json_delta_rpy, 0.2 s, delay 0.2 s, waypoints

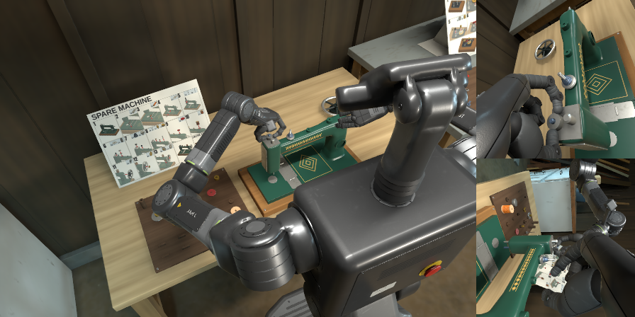R 399 -213 281, 66 32 -68, -27 95 18, 10, tips 15 29 124, 15 64 125, 6 43 75, -10 40 66, -22 39 59. L 478 -1 236, 0 0 -100, -41 91 -1, 6, tips 8 -31 107, 28 -59 108, 6 -45 69, -10 -41 63, -22 -41 56. Base. Camera -244 318 1036, 64 -18 -75, -36 -93 -8

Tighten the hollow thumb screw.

{"right": {"position": {"x": 0.7, "y": -0.1, "z": -0.3}, "rotation": {"roll": -0.3, "pitch": 0.5, "yaw": 0.0}, "grip": 0.11, "thumb": {"thumb_x": -0.1, "thumb_y": 0.4, "thumb_z": 0.1}, "index": {"index_x": -0.5, "index_y": 0.7, "index_z": 0.7}, "middle": {"middle_x": 0.0, "middle_y": -0.1, "middle_z": -0.1}, "ring": {"ring_x": -0.1, "ring_y": 1.2, "ring_z": -1.2}, "little": {"little_x": 0.2, "little_y": 0.4, "little_z": -0.8}}, "left": {"position": {"x": 2.0, "y": -1.1, "z": 0.5}, "rotation": {"roll": 0.2, "pitch": 0.0, "yaw": -0.1}, "grip": 0.14, "thumb": {"thumb_x": 9.7, "thumb_y": 4.1, "thumb_z": -0.8}, "index": {"index_x": -8.6, "index_y": -7.9, "index_z": -0.1}, "middle": {"middle_x": 0.0, "middle_y": 0.0, "middle_z": -0.7}, "ring": {"ring_x": 0.0, "ring_y": 0.0, "ring_z": -0.3}, "little": {"little_x": 0.1, "little_y": 0.0, "little_z": 0.1}}, "base": {"forward": 0.1, "left": 0.0, "turn_left": 0.0}}
